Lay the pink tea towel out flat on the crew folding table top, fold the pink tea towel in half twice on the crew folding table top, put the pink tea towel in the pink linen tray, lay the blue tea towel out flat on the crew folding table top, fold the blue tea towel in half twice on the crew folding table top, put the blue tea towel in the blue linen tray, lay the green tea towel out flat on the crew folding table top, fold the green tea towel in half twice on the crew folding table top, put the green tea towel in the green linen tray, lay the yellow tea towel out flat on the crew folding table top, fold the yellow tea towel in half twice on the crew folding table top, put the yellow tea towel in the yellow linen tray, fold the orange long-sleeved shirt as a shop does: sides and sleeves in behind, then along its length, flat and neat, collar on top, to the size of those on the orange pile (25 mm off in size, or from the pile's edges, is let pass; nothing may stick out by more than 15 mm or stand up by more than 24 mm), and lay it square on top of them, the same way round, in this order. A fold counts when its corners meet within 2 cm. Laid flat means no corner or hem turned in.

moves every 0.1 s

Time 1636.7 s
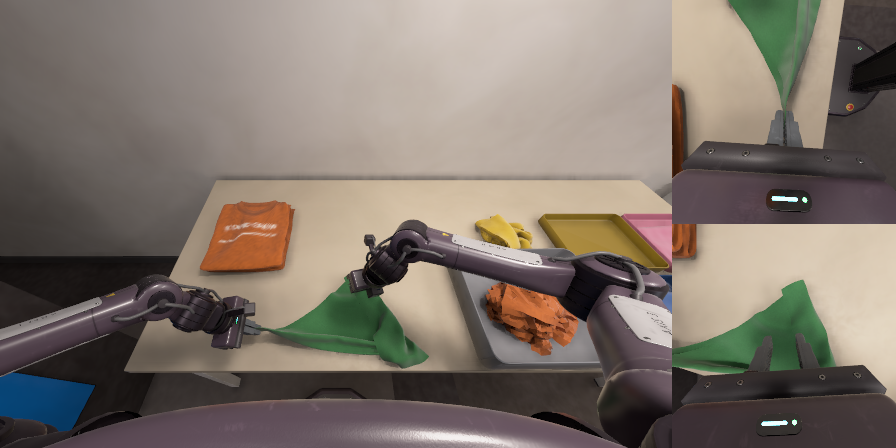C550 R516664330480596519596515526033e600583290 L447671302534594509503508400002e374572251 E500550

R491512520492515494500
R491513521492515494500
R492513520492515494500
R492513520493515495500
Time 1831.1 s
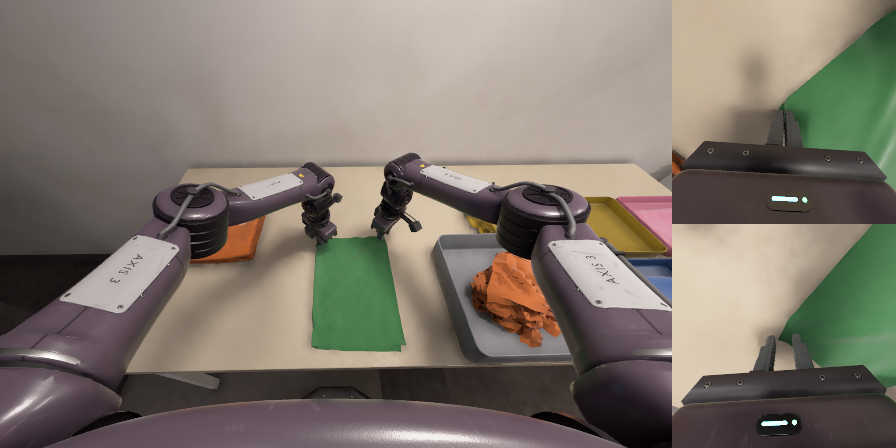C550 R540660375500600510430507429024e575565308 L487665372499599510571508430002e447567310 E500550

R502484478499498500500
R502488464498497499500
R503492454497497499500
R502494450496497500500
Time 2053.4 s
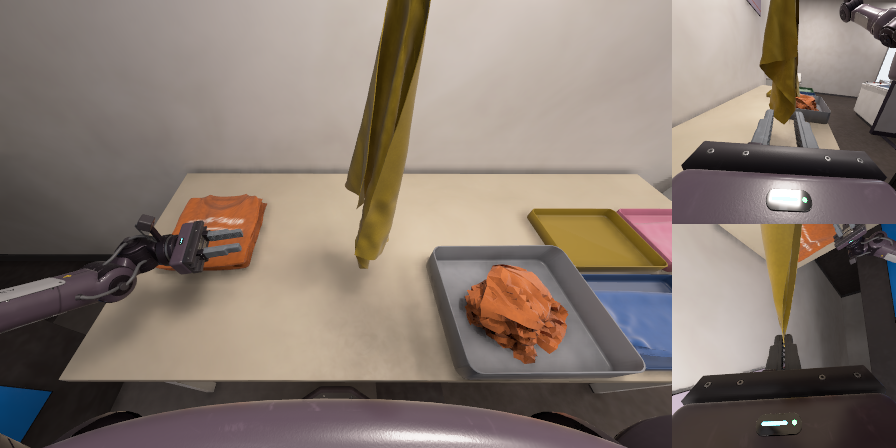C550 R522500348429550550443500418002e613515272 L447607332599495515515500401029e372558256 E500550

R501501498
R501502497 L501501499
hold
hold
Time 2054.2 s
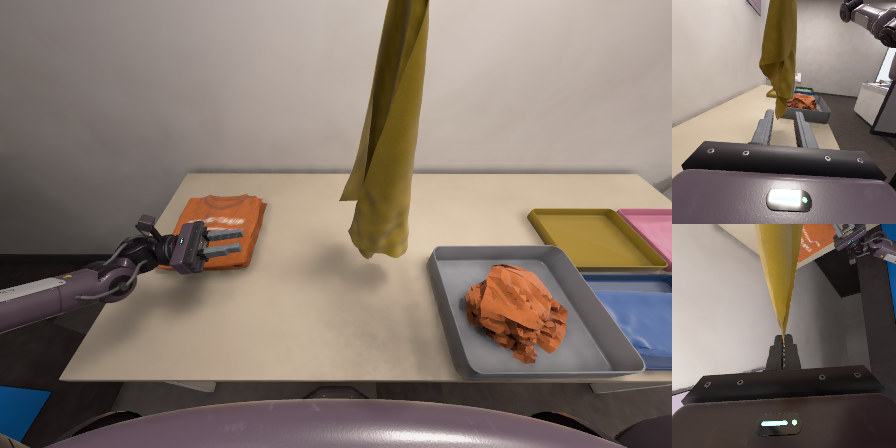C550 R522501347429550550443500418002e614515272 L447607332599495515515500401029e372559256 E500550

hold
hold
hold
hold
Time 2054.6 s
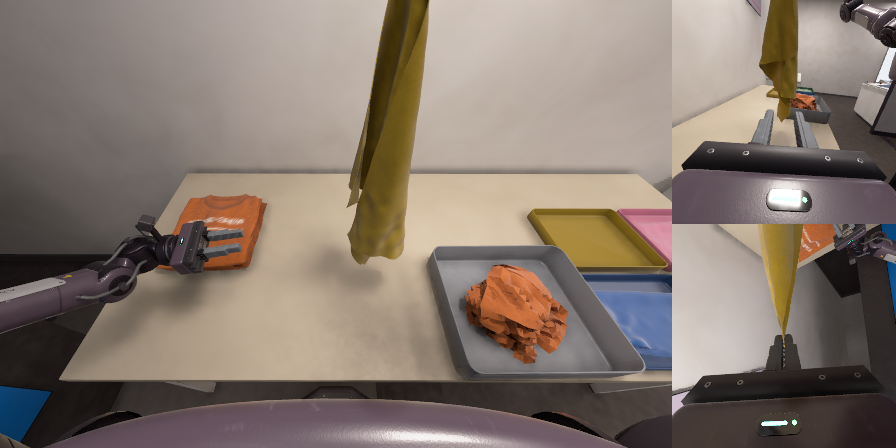C550 R522501347429550550443500418002e614515272 L447607332599495515515500401029e372559256 E500550

hold
hold
hold
hold
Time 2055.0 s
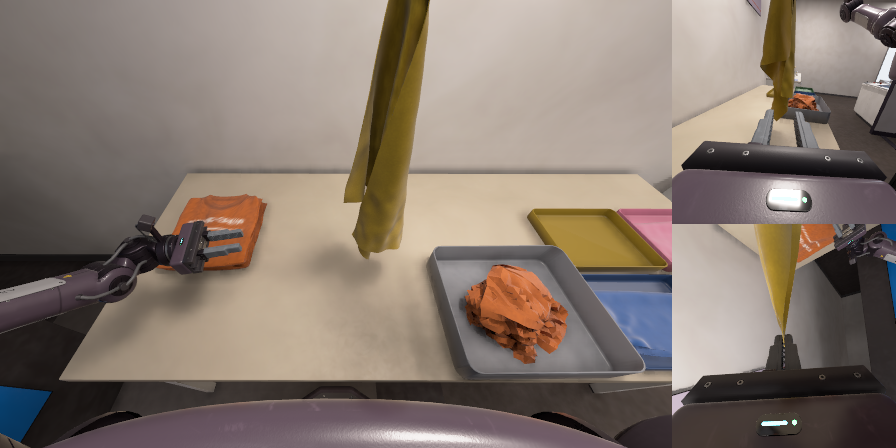C550 R522501347429550550443500418002e614515272 L447607332599495515515500401029e372559256 E500550

hold
hold
hold
hold
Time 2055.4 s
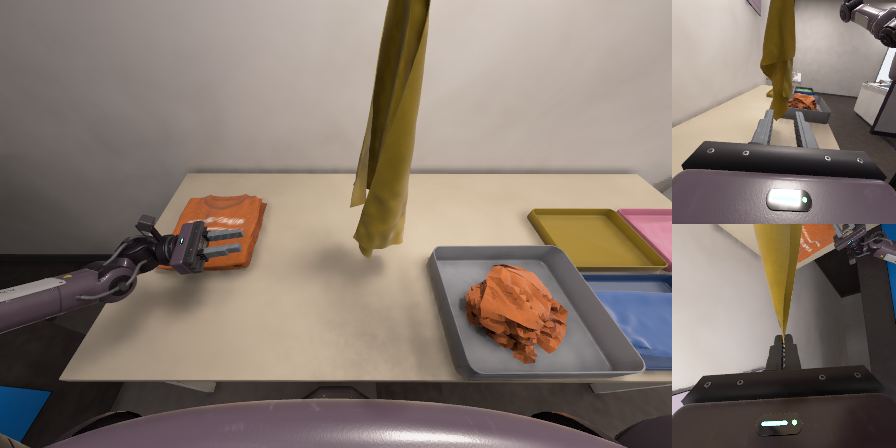C550 R522501347429550550443500418002e614515272 L447607332599495515515500401029e372559256 E500550

hold
hold
hold
hold
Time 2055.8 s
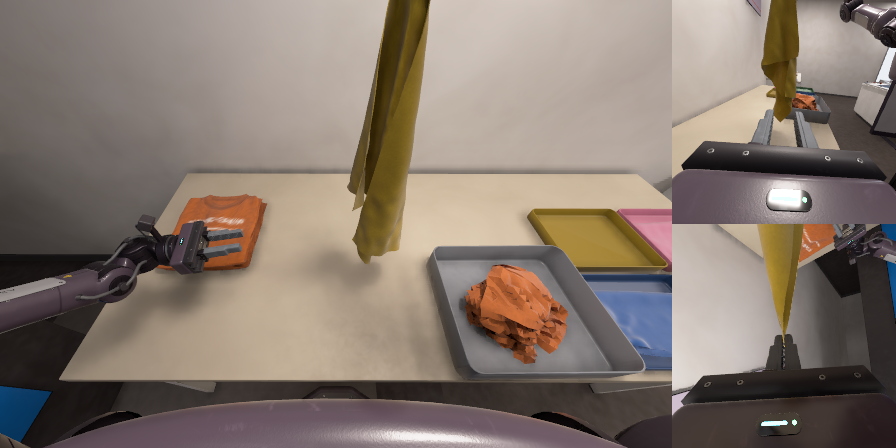C550 R522501347429550550443500418002e614515272 L447607332599495515515500401029e372559256 E500550

hold
hold
hold
hold
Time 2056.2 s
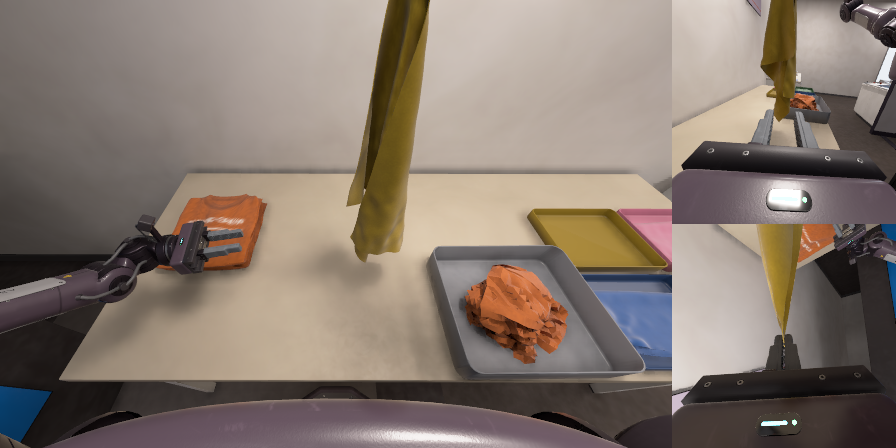C550 R522501347429550550443500418002e614515272 L447607332599495515515500401029e372559256 E500550

hold
hold
hold
hold
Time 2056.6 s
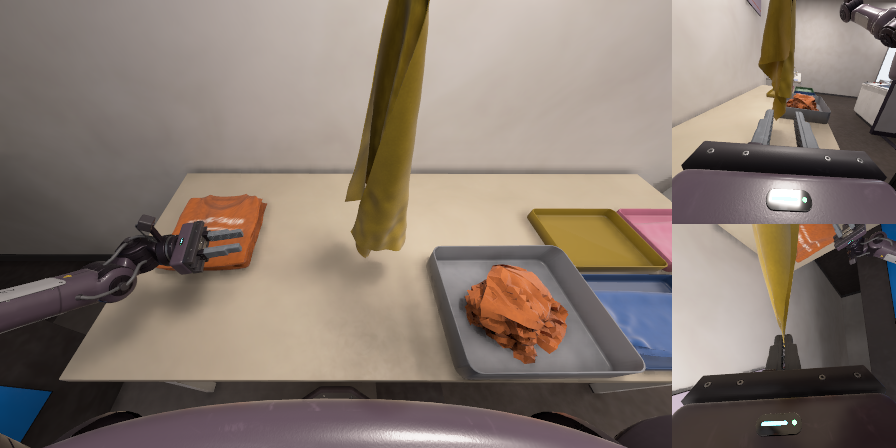C550 R522501347429550550443500418002e614515272 L447607332599495515515500401029e372559256 E500550

hold
hold
hold
hold
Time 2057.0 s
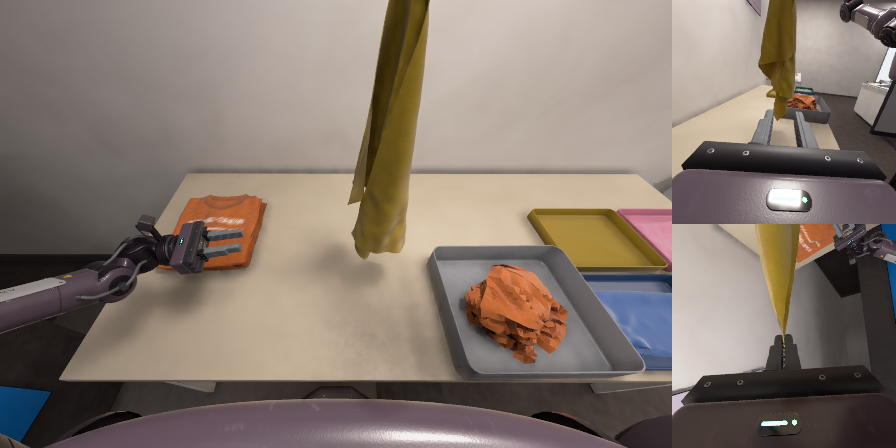C550 R522501347429550550443500418002e614515272 L447607332599495515515500401029e372559256 E500550

hold
hold
hold
hold
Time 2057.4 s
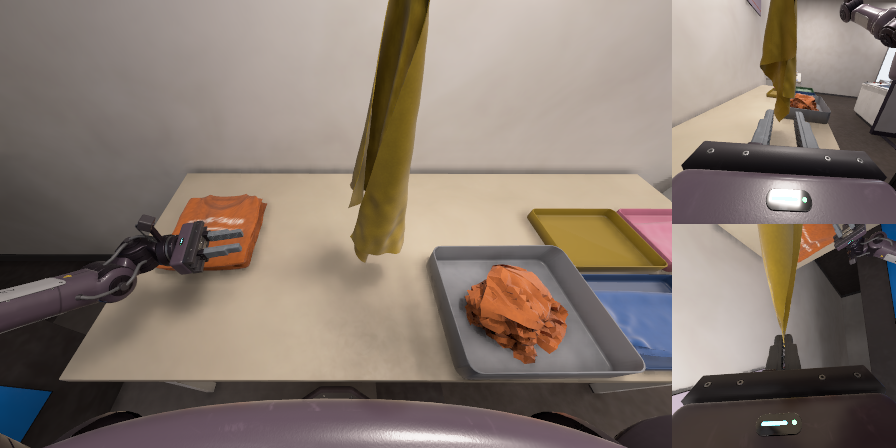C550 R522501347429550550443500418002e614515272 L447607332599495515515500401029e372559256 E500550

hold
hold
hold
hold
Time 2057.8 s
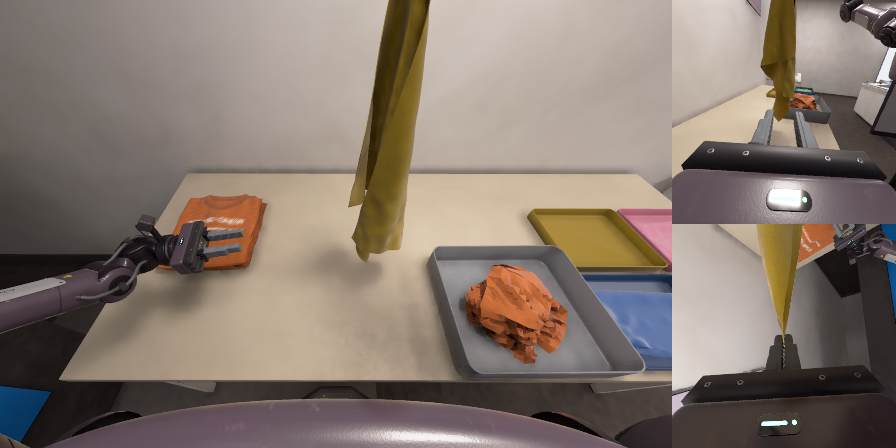C550 R522501347429550550443500418002e614515272 L447607332599495515515500401029e372559256 E500550

hold
hold
hold
hold
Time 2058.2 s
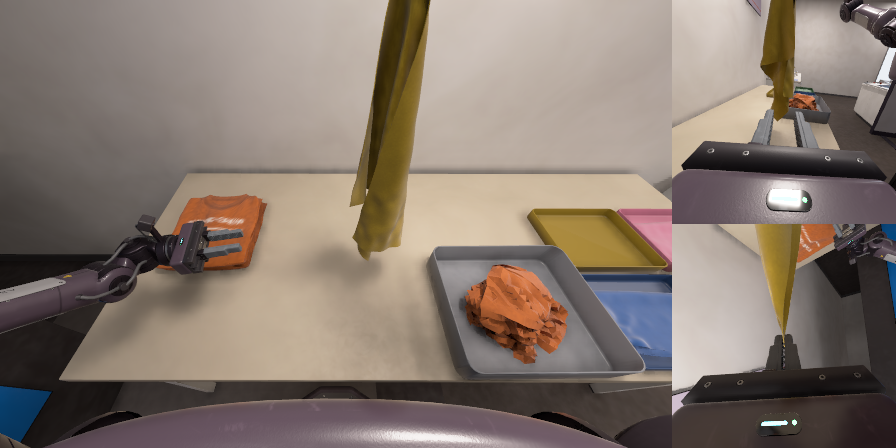C550 R522501347429550550443500418002e614515272 L447607332599495515515500401029e372559256 E500550

hold
hold
hold
hold
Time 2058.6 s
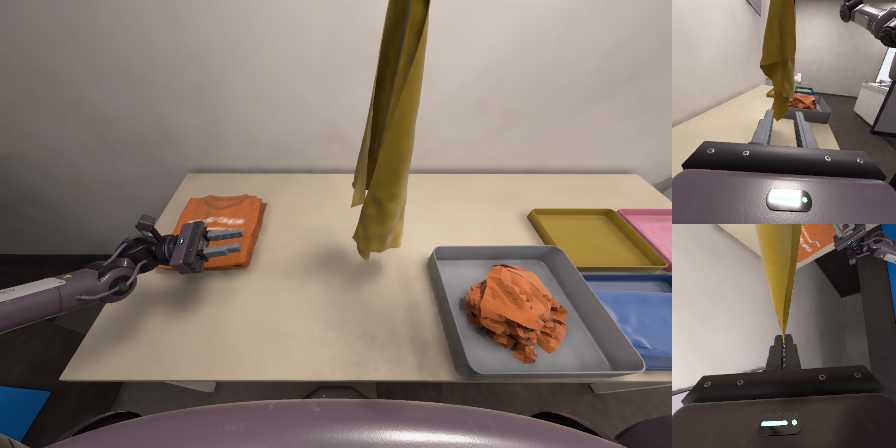C550 R522501347429550550443500418002e614515272 L447607332599495515515500401029e372559256 E500550

hold
hold
hold
hold
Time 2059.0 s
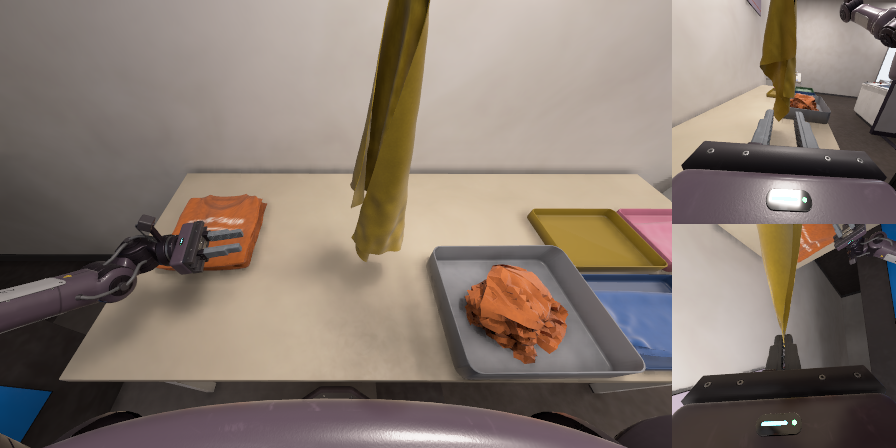C550 R522501347429550550443500418002e614515272 L447607332599495515515500401029e372559256 E500550

hold
hold
hold
hold
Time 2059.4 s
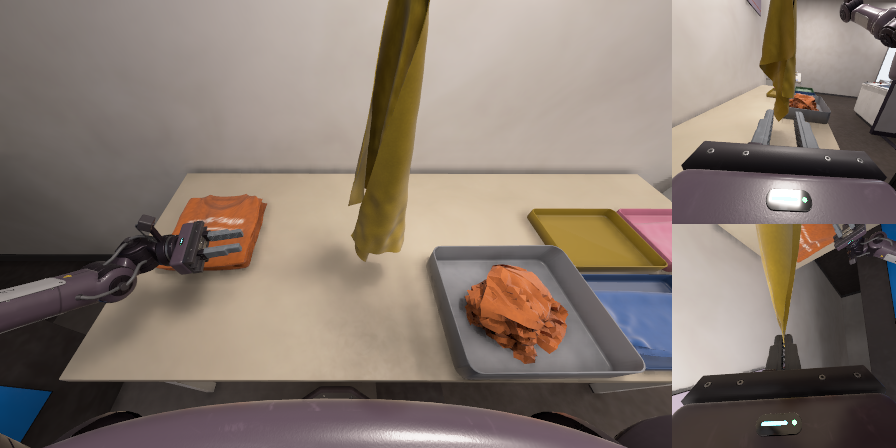C550 R522501347429550550443500418002e614515272 L447607332599495515515500401029e372559256 E500550

hold
hold
hold
hold
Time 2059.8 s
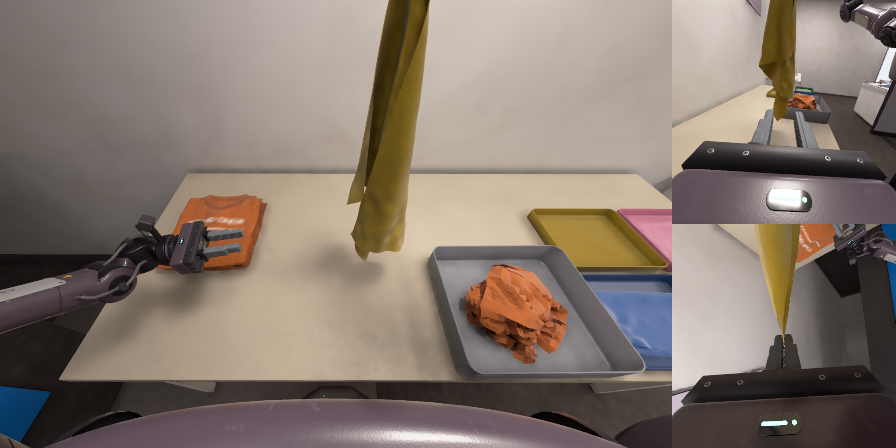C550 R522501347429550550443500418002e614515272 L447607332599495515515500401029e372559256 E500550

L502501499
R501500498500499500500 L503501499500501499500
R501499498500498500500 L506501498
R500499497500497500500 L509502499500502499504
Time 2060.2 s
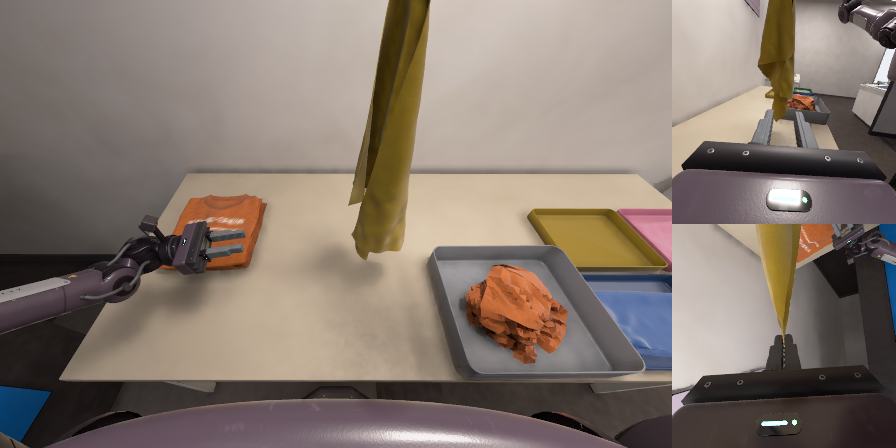C550 R522500347428550548444500417002e613515272 L449608332599494514514500401029e372559257 E500550

R500499496500496500500 L512502499500503498500
R499499495500495500500 L515503499500503497500
R499498495500494500500 L517503499500503497500
R499497495500493501500 L518502500500504497500
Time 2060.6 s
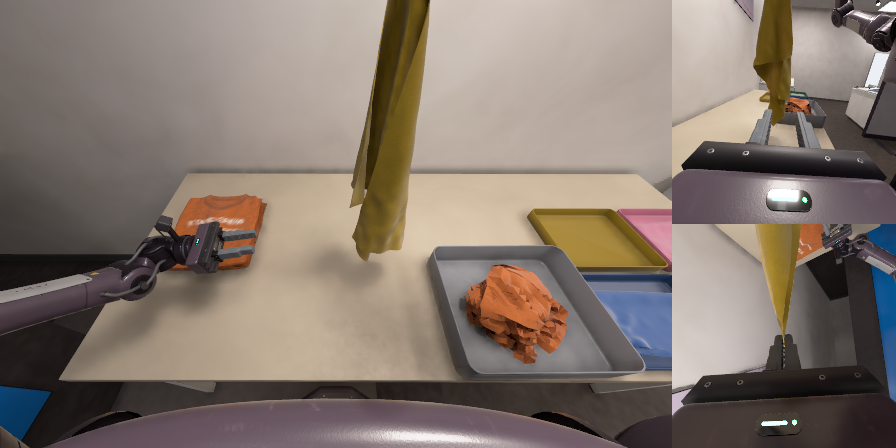C550 R521499346425550542451500413002e613515273 L455609332599490509509499400033e374562261 E500550

R499498495500493501500 L517503500500504497500e508508517
R499498495500493500500 L517504500500504497500
R499498494500493500500 L518503499500504497500
R499498494501493500500 L518503499500504497500
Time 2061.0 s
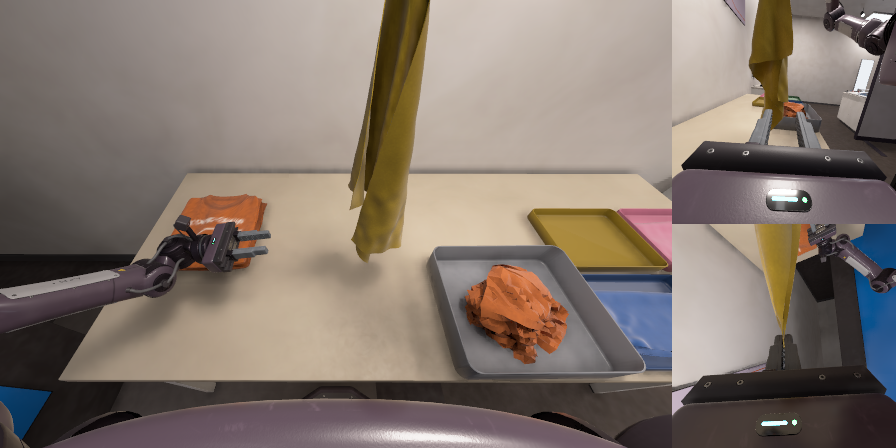C550 R520498344421550534460500408002e612514274 L463610332599485503502499400033e378566268 E500550

R499498494501493500500 L518503498500504496500
R499498494500493500500 L518504498500504496500
R499498495500493500500 L518504499500504497500
R499498495500493500500 L517504500500504497500
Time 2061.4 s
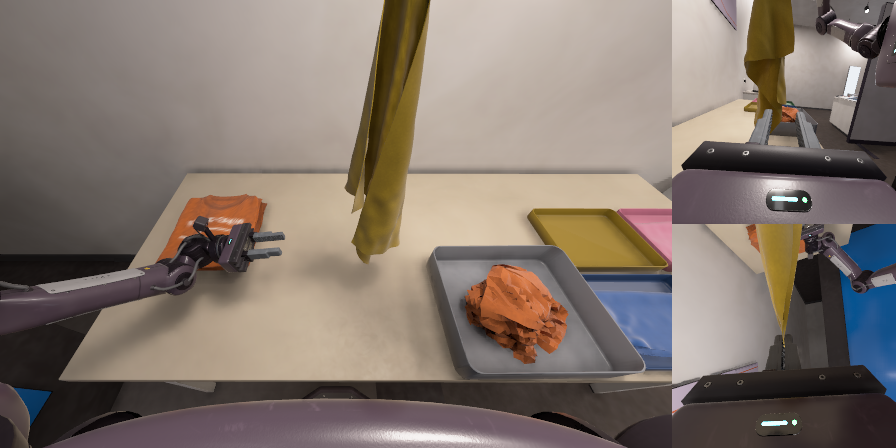C550 R519497343417550526470500405002e610514275 L470611332598480496496499400033e382572273 E500550

R499498494500494500500 L517504499500504497500
R499498494500494500500 L517504498500504497500
R499498494500493500500 L518503498500504497500
R499498494500493500500 L518504498499504497504
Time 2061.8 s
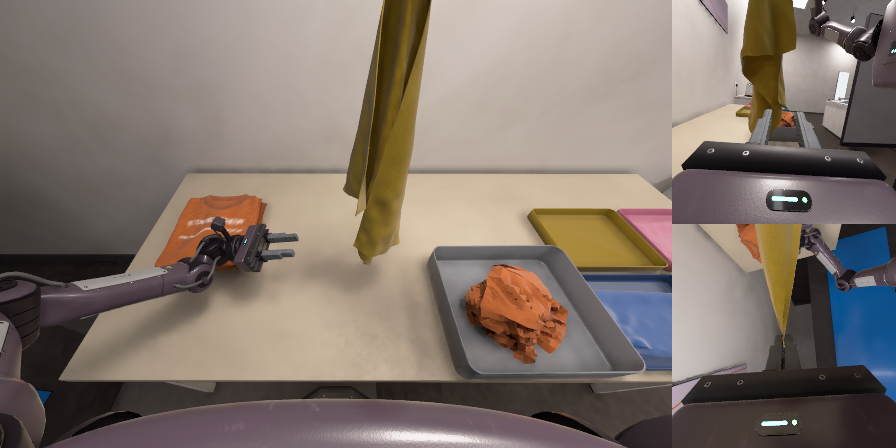C550 R519495341415550518480500402002e609512276 L478612332596475490490499401033e387578277 E500550

R499498495500493500500 L517504499500504497500
R498497495500493500500 L516504499500504497500
R498498494500493500500 L516504500500504497500
R499499494500494500500 L516504500500504497505
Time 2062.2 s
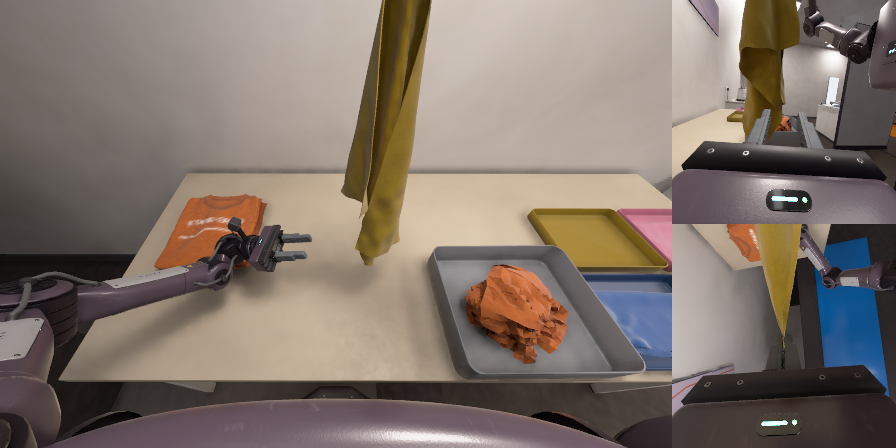C550 R518494339414550510489500401002e606510277 L484614332595471485484499401037e393584280 E500550

R499499494500494500500 L516504499500503497500
R499499494500494500500 L515504499500503497500
R499498495500495500500 L512503499500503498500
R499499496500496500500 L508502499500502498500
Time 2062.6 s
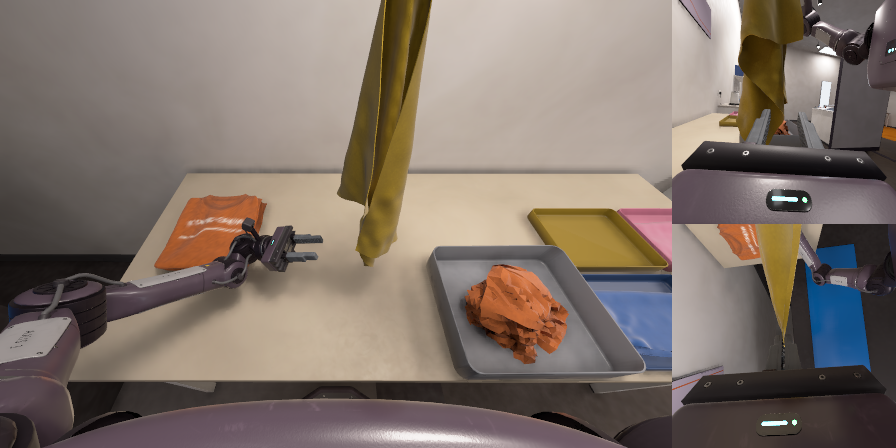C550 R518493338414550502498500400002e603507277 L491615332592467480479500402038e398589282 E500550

L505501499500501499500
R500501497500499500500 L504501498500501500503
R500501497
hold
